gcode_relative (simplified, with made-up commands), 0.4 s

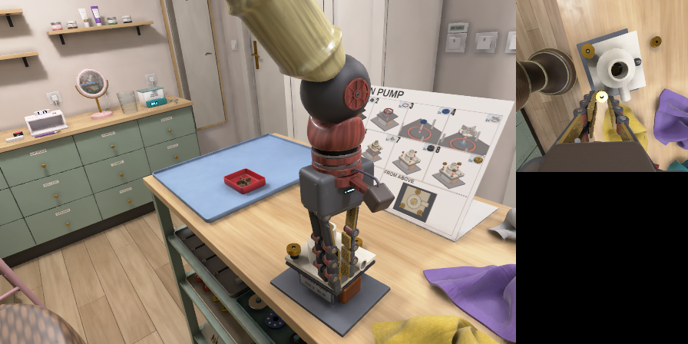R 531 -126 102, 1 -1 -100, 98 -22 1, 22. Camera 209 -385 466, 54 73 -42, 77 -63 -11

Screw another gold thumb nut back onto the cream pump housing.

G91 G1 X-5.9 Y6.1 Z-0.1 A0.2 B0.2 C-49.6 S37.6
